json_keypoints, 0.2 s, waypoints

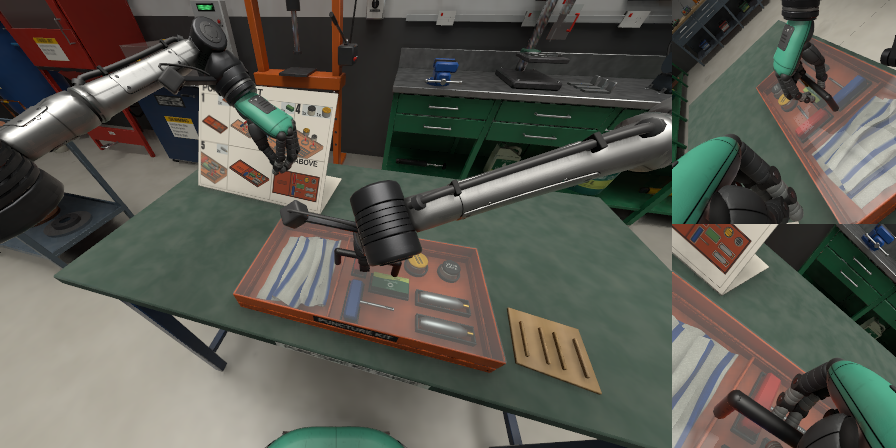R 415 -56 924, 0 0 -100, 97 -25 0, 15, tips 16 34 122, 23 64 124, 6 64 124, -10 40 63, -21 39 57. L 578 122 1022, 0 0 -100, 34 94 0, 0, tips 15 -58 118, 21 -44 122, 6 -49 124, -12 -51 121, -27 -53 109. Base. Head 0 34. Camera 161 0 1263, 72 0 -69, 0 -100 0
{"right": {"points": [415.5, -56.2, 1043.6, 398.0, -51.9, 923.6, 431.9, -60.7, 923.5], "thumb": [15.8, 34.4, 121.8], "index": [23.0, 64.4, 124.3], "middle": [6.3, 64.3, 123.5], "ring": [-10.0, 40.5, 63.2], "little": [-21.0, 38.9, 57.1]}, "left": {"points": [577.9, 121.6, 1141.5, 581.7, 131.3, 1021.6, 574.9, 112.5, 1021.5], "thumb": [15.1, -57.9, 117.8], "index": [21.3, -44.0, 122.5], "middle": [5.5, -48.7, 124.1], "ring": [-12.4, -50.8, 121.2], "little": [-27.1, -53.0, 109.4]}, "base": [0.0, 0.0, 0.000], "head": [0.001, 0.600]}

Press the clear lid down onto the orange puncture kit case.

{"right": {"points": [415.5, -57.1, 1058.9, 390.9, -51.1, 939.0, 439.4, -63.8, 938.9], "thumb": [15.4, 23.9, 124.6], "index": [23.9, 69.4, 125.7], "middle": [6.3, 69.1, 125.6], "ring": [-10.0, 40.6, 65.6], "little": [-21.3, 38.9, 59.4]}, "left": {"points": [576.8, 121.6, 1142.5, 580.7, 131.3, 1022.5, 573.9, 112.4, 1022.5], "thumb": [20.3, -80.1, 102.5], "index": [18.8, -28.7, 113.9], "middle": [5.3, -39.0, 118.7], "ring": [-12.4, -50.9, 121.1], "little": [-27.0, -52.8, 109.4]}, "base": [0.0, -0.1, 0.000], "head": [0.001, 0.598]}
